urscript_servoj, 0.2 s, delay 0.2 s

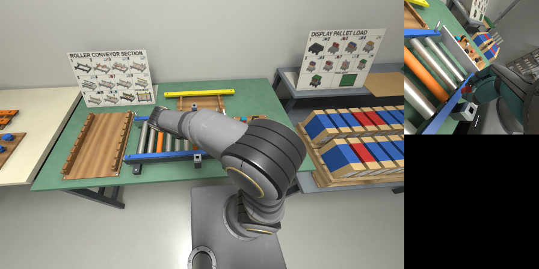R joints -77 10 -33 116 -24 81 136, 325 147 949, 0 -1 -100, 11 -99 1, 10, tips 13 28 104, 19 52 105, 6 50 105. Torso joints 505. Base. Camera 11 154 1466, 57 -4 -82, -7 -100 0
servoj([-1.3429, 0.1659, -0.5702, 2.0169, -0.4199, 1.4217, 2.3742])
rq_move(222)
set_thumb([0.013, 0.028, 0.104])
set_index([0.019, 0.052, 0.105])
set_middle([0.006, 0.050, 0.105])
set_torso([0.505])
set_base([0.000, 0.000, 0.0000])

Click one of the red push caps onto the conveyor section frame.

servoj([-1.3960, 0.5197, -0.4512, 1.5564, -0.2151, 1.5880, 2.4091])
rq_move(255)
set_thumb([0.015, 0.046, 0.097])
set_index([0.018, 0.041, 0.102])
set_middle([0.005, 0.040, 0.101])
